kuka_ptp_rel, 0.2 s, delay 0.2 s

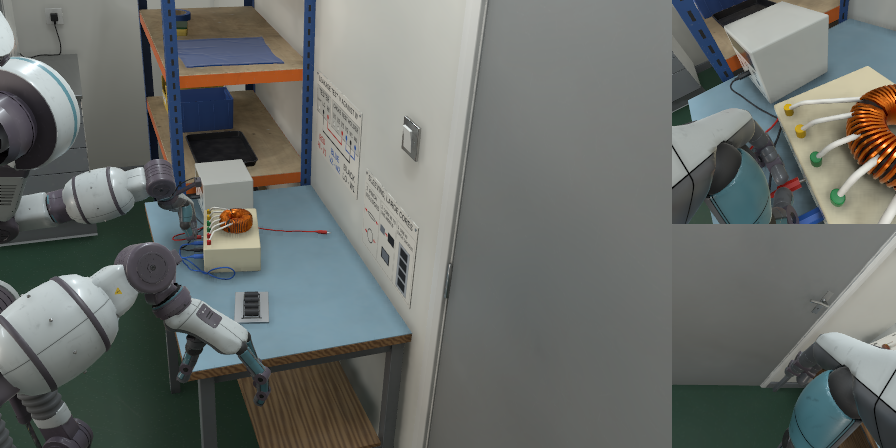R joints 62 55 -50 123 45 -86 55, 632 -221 1103, 0 0 -100, 100 0 0, 119, tips 21 -14 152, 30 130 154, 6 130 154. L joints -27 13 46 128 12 -89 88, 191 639 838, 32 -12 -94, 34 -91 23, 0, tips 25 -41 134, 28 -67 136, 8 -56 79. Torso joints 555. Base. Camera 1032 -1162 1974, -19 86 -48, 97 24 4

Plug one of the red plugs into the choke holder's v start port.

R: PTP_REL {A1 0.04, A2 -0.14, A3 -0.07, A4 -0.16, A5 -0.04, A6 -0.03, A7 -0.05}
L: PTP_REL {A1 1.16, A2 0.10, A3 -0.24, A4 -0.51, A5 -0.78, A6 -0.63, A7 0.90}
L: SET_thumb({thumb_x 0.8, thumb_y -0.9, thumb_z -1.0})
L: SET_index({index_x 0.2, index_y 1.0, index_z -0.9})
SET_base({forward -0.3, left -0.2, turn_left 0.04})
